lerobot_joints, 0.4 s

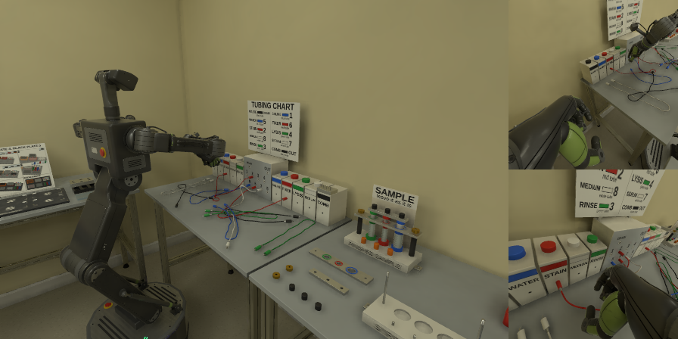R joints 77 27 -88 108 37 -107 148, 528 -107 989, 40 19 -90, 42 -91 0, 17, tips 17 25 106, 17 69 108, 7 44 74, -10 41 66, -21 39 60. L joints 67 82 -63 90 125 -72 -24, 424 378 1068, -25 -36 -90, -82 57 0, 17, tips 17 -25 106, 17 -70 108, 6 -43 74, -10 -41 66, -21 -39 60. Torso joints 473. Base. Camera -628 -1279 1445, 77 57 -28, 59 -81 -1
{"right_j1.pos": 77.1, "right_j2.pos": 26.6, "right_j3.pos": -88.5, "right_j4.pos": 107.5, "right_j5.pos": 36.6, "right_j6.pos": -106.9, "right_j7.pos": 148.5, "right_grip.pos": 17, "right_thumb_x.pos": 17.2, "right_thumb_y.pos": 24.8, "right_thumb_z.pos": 106.3, "right_index_x.pos": 16.9, "right_index_y.pos": 69.5, "right_index_z.pos": 107.8, "right_middle_x.pos": 6.6, "right_middle_y.pos": 43.6, "right_middle_z.pos": 74.2, "right_ring_x.pos": -10.0, "right_ring_y.pos": 40.5, "right_ring_z.pos": 65.7, "right_little_x.pos": -21.1, "right_little_y.pos": 38.8, "right_little_z.pos": 59.8, "left_j1.pos": 67.4, "left_j2.pos": 82.2, "left_j3.pos": -62.8, "left_j4.pos": 89.9, "left_j5.pos": 125.5, "left_j6.pos": -72.1, "left_j7.pos": -24.1, "left_grip.pos": 17, "left_thumb_x.pos": 16.9, "left_thumb_y.pos": -24.7, "left_thumb_z.pos": 106.3, "left_index_x.pos": 17.3, "left_index_y.pos": -69.5, "left_index_z.pos": 107.5, "left_middle_x.pos": 6.0, "left_middle_y.pos": -43.4, "left_middle_z.pos": 74.1, "left_ring_x.pos": -9.6, "left_ring_y.pos": -40.5, "left_ring_z.pos": 66.1, "left_little_x.pos": -21.3, "left_little_y.pos": -38.9, "left_little_z.pos": 59.7, "t1.pos": 472.8, "forward.pos": 0.0, "left.pos": 0.0, "turn_left.pos": 0.0}

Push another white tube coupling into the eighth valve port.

{"right_j1.pos": 75.9, "right_j2.pos": 23.1, "right_j3.pos": -88.9, "right_j4.pos": 104.2, "right_j5.pos": 35.6, "right_j6.pos": -107.1, "right_j7.pos": 149.4, "right_grip.pos": 18, "right_thumb_x.pos": 16.9, "right_thumb_y.pos": 24.4, "right_thumb_z.pos": 106.8, "right_index_x.pos": 17.1, "right_index_y.pos": 70.2, "right_index_z.pos": 107.3, "right_middle_x.pos": 6.6, "right_middle_y.pos": 43.6, "right_middle_z.pos": 74.3, "right_ring_x.pos": -10.0, "right_ring_y.pos": 40.5, "right_ring_z.pos": 64.8, "right_little_x.pos": -20.8, "right_little_y.pos": 38.7, "right_little_z.pos": 59.9, "left_j1.pos": 67.4, "left_j2.pos": 82.1, "left_j3.pos": -62.8, "left_j4.pos": 89.8, "left_j5.pos": 125.5, "left_j6.pos": -72.1, "left_j7.pos": -24.2, "left_grip.pos": 18, "left_thumb_x.pos": 16.9, "left_thumb_y.pos": -24.2, "left_thumb_z.pos": 106.7, "left_index_x.pos": 17.3, "left_index_y.pos": -69.5, "left_index_z.pos": 107.6, "left_middle_x.pos": 5.8, "left_middle_y.pos": -43.2, "left_middle_z.pos": 74.0, "left_ring_x.pos": -9.6, "left_ring_y.pos": -40.6, "left_ring_z.pos": 66.1, "left_little_x.pos": -21.1, "left_little_y.pos": -38.8, "left_little_z.pos": 60.2, "t1.pos": 472.8, "forward.pos": 0.0, "left.pos": -0.1, "turn_left.pos": 0.0}
